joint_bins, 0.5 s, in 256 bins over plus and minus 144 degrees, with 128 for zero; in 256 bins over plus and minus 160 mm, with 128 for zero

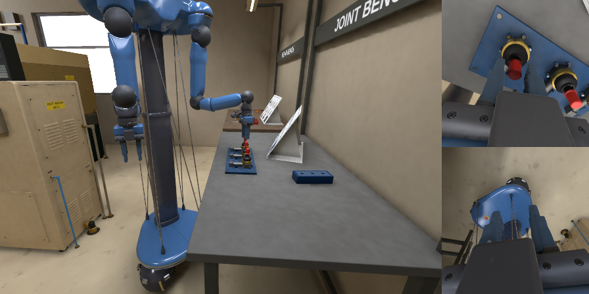R joints 20 -7 118 0 -111 0, 364 -318 148, 0 0 -100, -34 -94 0, 38. L joints 26 -12 115 0 -103 40, 332 337 107, 0 0 -100, 91 -41 0, 30. Torso joints 842. Base. Camera 1116 -533 424, -72 62 -31, 65 76 0

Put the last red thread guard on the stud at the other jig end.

128 128 128 128 128 128 103 133 138 124 128 121 127 82 128 128 128 128
